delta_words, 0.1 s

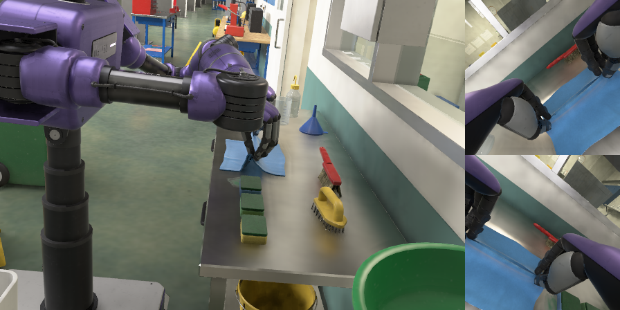R 130 529 1431, 2 100 0, 99 -2 -12, 0, tips 26 67 218, 37 93 220, 7 89 220, -22 88 213, -48 91 191. L 136 529 1687, 0 100 -1, -99 0 12, 0, tips 27 -66 218, 38 -91 221, 7 -89 218, -22 -88 213, -48 -92 191. Camera 1462, 3 36 93, 100 -9 0

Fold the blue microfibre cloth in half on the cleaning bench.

R left 8 up 7 tipleft 1 open 1t503526491i498484494m501492496r500500500l500500500 L left 8 up 9 away 1 tipaway 1 tipleft 2t501474490i497517494m501505498r500500500l500500500
